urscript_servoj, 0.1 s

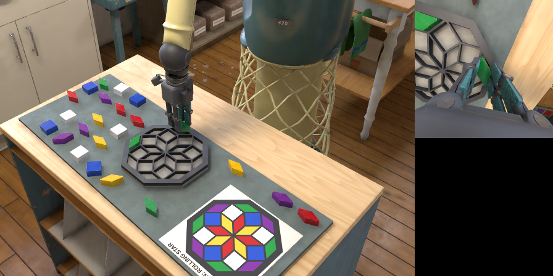R joints 143 -3 -1 122 8 -22 -70, 621 -216 75, -1 0 -100, -89 45 1, 26. Torso joints 655. Base. Camera 1649 229 987, -71 -25 -66, -32 95 -1
servoj([2.5026, -0.0487, -0.0212, 2.1207, 0.1444, -0.3919, -1.2276])
rq_move(195)
set_torso([0.655])
set_base([0.000, 0.000, 0.0000])

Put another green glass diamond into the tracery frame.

servoj([2.4847, -0.0461, -0.0203, 2.1193, 0.1427, -0.3740, -1.2268])
rq_move(208)
set_base([0.000, 0.000, -0.0002])
